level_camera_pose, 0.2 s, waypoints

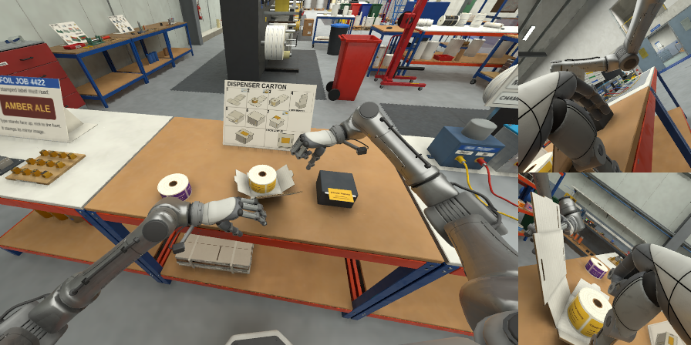R 131 437 503, -49 87 -7, -86 -50 -13, 40, tips 9 -10 133, 23 45 69, 7 47 80, -11 43 71. L -18 495 292, 67 74 5, -73 67 -15, 77, tips 9 8 134, 24 -86 135, 7 -85 136, -13 -86 131. Base. Camera 1427, 0 69 72, 100 0 0
R533609376451587493414450487040t500500500i500500500m500500500r500500500 L496624323567574505427567485077t500500500i500500500m500500500r500500500 B500500500

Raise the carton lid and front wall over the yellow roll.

Rt500500501m500500501r500500499 L496624323567574505427567485078r503499500
